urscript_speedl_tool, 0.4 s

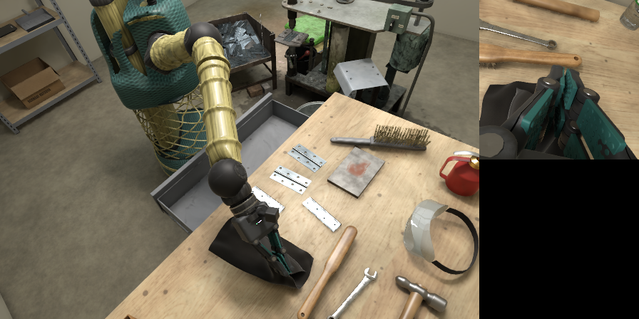R 7 683 240, 45 64 -63, -79 -5 -61, 3. Camera 1673, -10 77 63, 99 13 0

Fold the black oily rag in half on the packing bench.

speedl(in_tool([-0.046, 0.080, 0.047, -0.26, 0.11, -0.06]), a=5)
rq_move(246)
